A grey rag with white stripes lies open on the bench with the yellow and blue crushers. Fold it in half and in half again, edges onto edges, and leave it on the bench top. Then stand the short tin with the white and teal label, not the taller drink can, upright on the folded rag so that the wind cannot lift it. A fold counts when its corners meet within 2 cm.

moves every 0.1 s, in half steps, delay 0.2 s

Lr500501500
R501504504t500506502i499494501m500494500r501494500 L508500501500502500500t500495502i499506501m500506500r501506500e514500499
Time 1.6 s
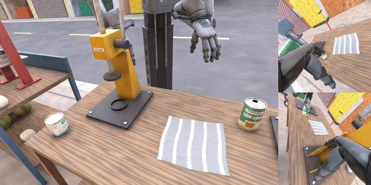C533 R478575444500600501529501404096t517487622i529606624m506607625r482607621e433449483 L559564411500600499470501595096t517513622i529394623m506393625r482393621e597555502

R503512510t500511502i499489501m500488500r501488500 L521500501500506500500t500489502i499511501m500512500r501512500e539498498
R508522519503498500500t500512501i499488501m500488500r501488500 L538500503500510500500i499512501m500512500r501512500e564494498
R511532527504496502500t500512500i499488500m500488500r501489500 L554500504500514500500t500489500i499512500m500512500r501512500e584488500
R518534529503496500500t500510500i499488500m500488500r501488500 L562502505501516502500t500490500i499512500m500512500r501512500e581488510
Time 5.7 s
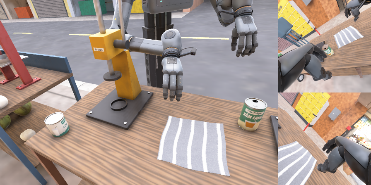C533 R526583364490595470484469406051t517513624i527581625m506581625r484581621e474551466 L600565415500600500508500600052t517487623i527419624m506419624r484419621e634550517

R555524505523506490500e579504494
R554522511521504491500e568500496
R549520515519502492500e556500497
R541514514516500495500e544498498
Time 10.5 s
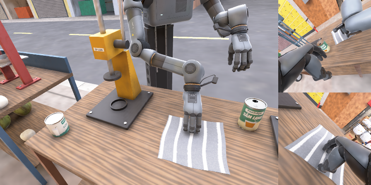C533 R545622367501600501475501403051t517514624i527581625m506582624r484581621e494568462 L600582415500600500508500600052t517487623i527419624m506419624r484419621e634567517

R509508544
R509508544t500497500i500499500m500499500
R510508545
R510508545t499497500m500499500
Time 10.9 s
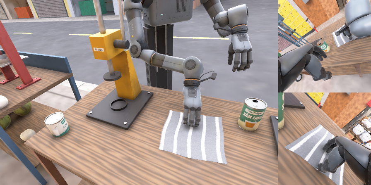C533 R547622377500600500475500403052t517513623i527581624m506582625r484581621e492572469 L600582415500600500508500600052t517487623i527419624m506419624r484419621e634567517

R510508545
R512508544
R509508544
R509508544
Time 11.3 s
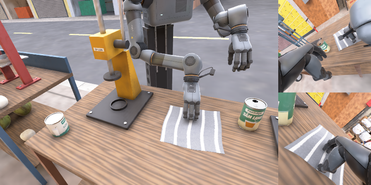C533 R549622387500600500475500403052t517513623i527581625m506581624r484581621e491575475 L600582415500600500508500600052t517487623i527419624m506419624r484419621e634567517

R508508539
R506508531
R505508519
R503508510m500499501
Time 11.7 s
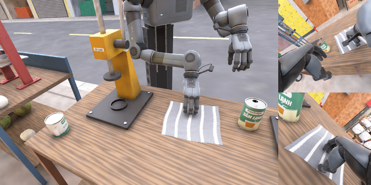C533 R551621395500600500475500403052t516513623i527581625m506581624r484581621e490577480 L600582415500600500508500600052t517487623i527419624m506419624r484419621e634567517

hold
Rt501497501
hold
R500502503e494500495 L494502492500502500500
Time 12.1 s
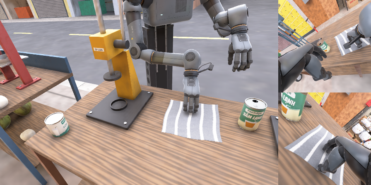C533 R552621396500600500475500403052t516512624i527581625m506581625r484581621e491577480 L600582415500600500508500600052t517487623i527419624m506419624r484419621e634567517

R500490503e483496485 L484508477500504500500
R497474500t500499500e481494482 L473514462500508500500
R493460498t500501499m500501499e487494487 L463518450500510500500
R484460495t500502499 L460520445500512500500
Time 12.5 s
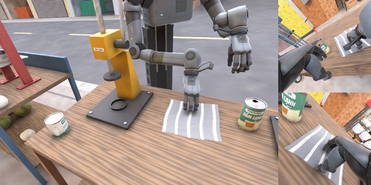C533 R552619396500600501475501403054t517510624i527581625m506580625r484581621e488576478 L597584411500600500511500599052t517487623i527419624m506419624r484419621e633566512

R468470492 L459518444498512501500
R459484489e485504514 L457518442498512501500
R452494487 L457520442498512501500
R452500487500502500500 L456520443498512501500
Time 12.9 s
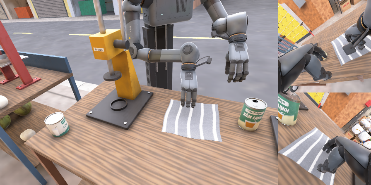C533 R546612395500600501475501403052t517512623i527581625m506581624r484581621e485576478 L588588398500600500520500598052t517487623i527419624m506419624r484419621e628564501

R450502488 L459520444497512500500
R453500488 L459522444499512498500
R452502487 L460524445500512500500
R452502487498502501500 L462534451498512501500
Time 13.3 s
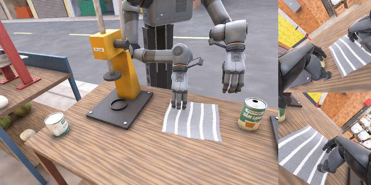C533 R536612392500600501474501403052t517512623i527581625m506581624r484581621e481576480 L580592387500600500528500596052t517487623i527419624m506419624r484419621e623561492

R452500487 L465548459e476478466
R460500491 L470556468498504501500e487472467
R471500492 L476560473498504501500e487474470
R484500495 L481556479e478484479
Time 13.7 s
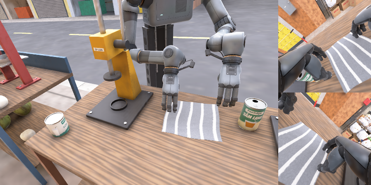C533 R525613389500600501473501404052t517512623i527581625m506581624r484581621e474575482 L571602376500600501535499593052t517487623i527419625m506419624r484419621e615554481

L486542485
L491524492497502500500
hold
hold
